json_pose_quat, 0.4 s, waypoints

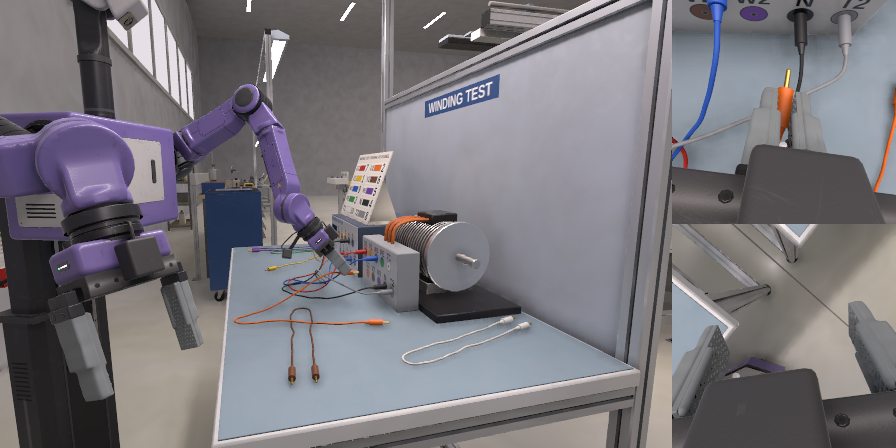R 472 -475 166, 33 -10 -94, -30 -95 0, 94. L 593 155 95, 63 13 -76, 21 -98 0, 11. Base. Camera 708 -796 351, -14 98 -14, 99 14 -1
{"right": {"position": [0.472, -0.475, 0.166], "rotation": [0.025, 0.974, -0.148, 0.171], "gripper": 0.094}, "left": {"position": [0.593, 0.155, 0.095], "rotation": [0.035, -0.934, -0.102, -0.342], "gripper": 0.011}, "base": [0.000, 0.000, 0.000]}

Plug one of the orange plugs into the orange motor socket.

{"right": {"position": [0.471, -0.475, 0.166]}, "left": {"position": [0.534, 0.245, 0.093], "rotation": [0.064, -0.922, -0.179, -0.338], "gripper": 0.000}}
